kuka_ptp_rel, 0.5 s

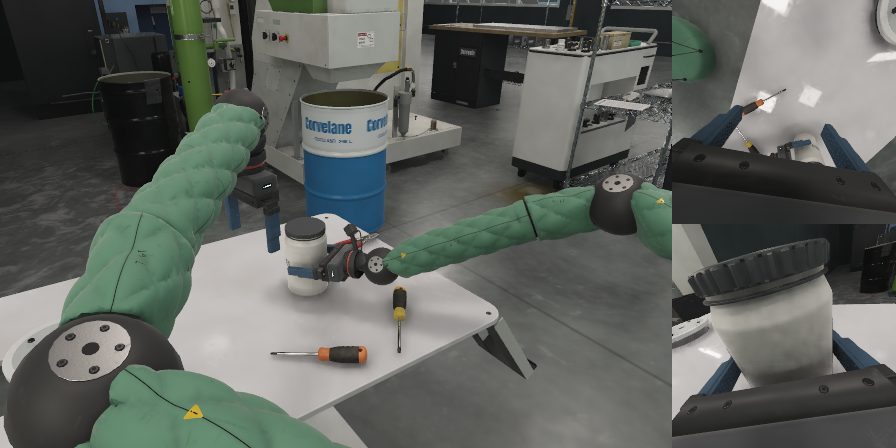R joints 94 18 -120 68 -36 -22 -36, 1127 31 81, 84 52 -14, 53 -85 0, 110. L joints 106 36 -93 76 101 -99 -40, 928 240 304, 0 0 -100, 98 17 0, 110. Torso joints 610. Camera 220 523 695, 75 -49 -45, -55 -83 -2

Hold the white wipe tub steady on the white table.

R: PTP_REL {A1 0.38, A2 -0.04, A3 -0.46, A4 0.26, A5 0.87, A6 0.07, A7 -0.23}
R: GRIP(90.6)
